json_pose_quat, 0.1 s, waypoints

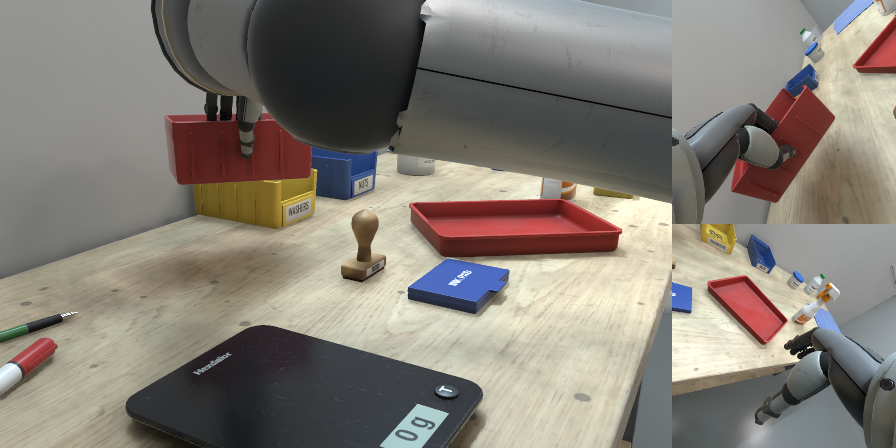R 535 24 171, 0 0 -100, 100 0 0, 81, tips 13 -10 103, 18 89 104, 3 89 105, -11 90 102, -24 88 86. L 720 512 147, 29 2 -96, -92 26 -28, 0, tips 15 -35 103, 18 -45 105, 4 -42 104, -10 -38 101, -24 -41 92. Camera -37 602 277, 93 -24 -28, -25 -97 1
{"right": {"position": [0.535, 0.024, 0.171], "rotation": [0.000, -0.707, -0.707, 0.000], "gripper": 0.081, "thumb": [0.013, -0.010, 0.103], "index": [0.018, 0.089, 0.104], "middle": [0.003, 0.089, 0.105], "ring": [-0.011, 0.090, 0.102], "little": [-0.024, 0.088, 0.086]}, "left": {"position": [0.720, 0.512, 0.147], "rotation": [0.125, -0.602, 0.785, -0.080], "gripper": 0.000, "thumb": [0.015, -0.035, 0.103], "index": [0.018, -0.045, 0.105], "middle": [0.004, -0.042, 0.104], "ring": [-0.010, -0.038, 0.101], "little": [-0.024, -0.041, 0.092]}}

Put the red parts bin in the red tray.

{"right": {"position": [0.534, 0.024, 0.171]}, "left": {"position": [0.724, 0.431, 0.147], "rotation": [0.127, -0.582, 0.798, -0.090], "thumb": [0.014, -0.068, 0.081], "index": [0.015, -0.020, 0.089], "middle": [0.005, -0.031, 0.097], "ring": [-0.010, -0.035, 0.100], "little": [-0.024, -0.042, 0.092]}}
